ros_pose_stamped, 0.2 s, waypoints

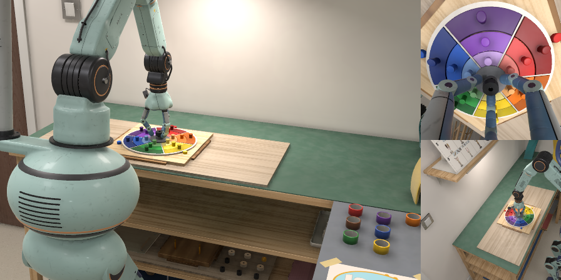R 425 -13 56, 0 -1 -100, 40 -92 1, 36, tips 0 -26 147, 23 13 146, -22 13 147. Base. Camera -1238 -747 734, 89 29 -36, 32 -95 2
pose: {position: {x: 0.4252, y: -0.0133, z: 0.0564}, orientation: {x: 0.979, y: 0.206, z: 0.000, w: 0.003}}
gripper: {position: 0.0365}
thumb: {thumb_x: 0.0000, thumb_y: -0.0262, thumb_z: 0.1466}
index: {index_x: 0.0231, index_y: 0.0133, index_z: 0.1464}
middle: {middle_x: -0.0222, middle_y: 0.0132, middle_z: 0.1470}
base: {forward: 0.0000, left: 0.0000, turn_left: 0.000}

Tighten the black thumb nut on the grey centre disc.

pose: {position: {x: 0.4239, y: -0.0140, z: 0.0564}, orientation: {x: 0.902, y: 0.433, z: -0.002, w: 0.001}}
gripper: {position: 0.0361}
thumb: {thumb_x: 0.0000, thumb_y: -0.0263, thumb_z: 0.1466}
index: {index_x: 0.0229, index_y: 0.0131, index_z: 0.1464}
middle: {middle_x: -0.0221, middle_y: 0.0131, middle_z: 0.1470}
